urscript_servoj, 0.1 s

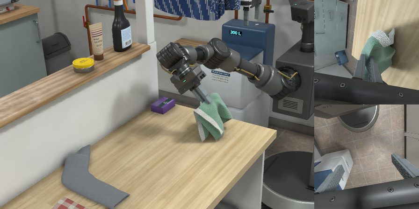R joints 159 -6 -121 67 66 107 -57, 313 51 207, 0 0 -100, 0 100 0, 110. L joints 136 38 84 44 -21 104 -27, 141 794 129, -67 -8 -74, 74 -3 -67, 8. Torso joints 369. Camera -604 2133 879, 52 -73 -44, -82 -57 -4
servoj([2.7729, -0.1012, -2.1125, 1.1713, 1.1545, 1.8597, -0.9933]) # right
rq_move(0) # right
servoj([2.3716, 0.6610, 1.4684, 0.7723, -0.3631, 1.8124, -0.4692]) # left
rq_move(236) # left
set_torso([0.369])

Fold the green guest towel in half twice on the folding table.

servoj([2.7724, -0.1014, -2.1119, 1.1710, 1.1535, 1.8602, -0.9937]) # right
servoj([2.3308, 0.6630, 1.5217, 0.7305, -0.3877, 1.8282, -0.4242]) # left
rq_move(243) # left
